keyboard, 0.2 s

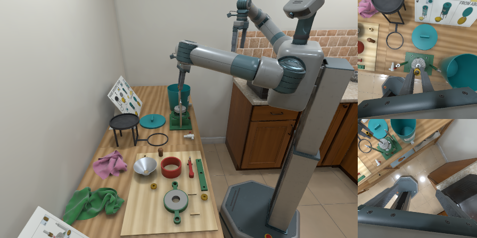R 393 257 1366, 0 100 0, 63 0 78, 128. L 4 487 1252, -16 99 -5, -30 0 95, 20. Base. Camera 771, -1 51 86, 100 1 0

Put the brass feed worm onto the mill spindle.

L> a1 f4 x20
